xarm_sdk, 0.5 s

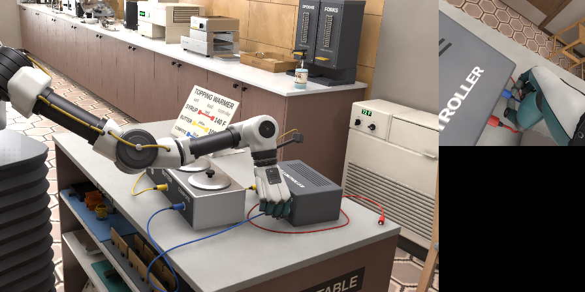R 451 -655 26, 18 19 -96, -46 -85 -26, 0, tips 18 37 106, 19 53 108, 7 45 64, -10 43 57, -22 42 52. Base. Camera -533 -1242 600, 74 58 -33, 63 -78 5
arm.set_servo_cartesian([451.1, -655.0, 26.1, -165.0, -3.9, -29.2])
arm.set_gripper_position(0)
arm.move_thumb(18.4, 36.7, 105.7)
arm.move_index(19.5, 52.7, 108.3)
arm.move_middle(6.8, 44.6, 63.9)
arm.move_ring(-10.2, 42.8, 56.8)
arm.move_little(-22.0, 41.8, 51.7)
base.move(0.0, 0.0, 0.0)

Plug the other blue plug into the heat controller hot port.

arm.set_servo_cartesian([449.6, -651.1, 40.7, -165.1, -3.8, -29.3])
arm.set_gripper_position(98)
arm.move_thumb(17.6, 28.8, 106.1)
arm.move_index(17.3, 65.4, 107.6)
arm.move_middle(6.6, 43.7, 74.1)
arm.move_ring(-10.1, 39.5, 65.0)
arm.move_little(-21.5, 39.7, 58.3)
base.move(-0.1, 0.1, 0.0)
